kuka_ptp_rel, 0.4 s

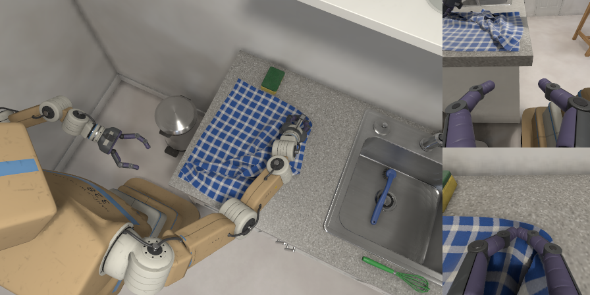R joints 41 29 -7 49 -23 -28 120, 665 -487 923, 82 -9 -57, -11 -99 0, 0, tips 0 -5 145, 0 6 146. L joints 25 29 -47 118 -55 -14 135, 271 -27 951, 3 -88 -47, -100 -4 0, 66, tips 0 42 146, 0 -41 147. Torso joints 556. Camera 142 -389 1956, 27 12 -96, 43 -90 1

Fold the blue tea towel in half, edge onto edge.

R: PTP_REL {A1 -0.63, A2 0.60, A3 0.97, A4 3.51, A5 -1.46, A6 -2.64, A7 1.28}
L: PTP_REL {A1 -0.10, A2 0.05, A3 0.00, A4 0.09, A5 0.05, A6 -0.04, A7 -0.06}
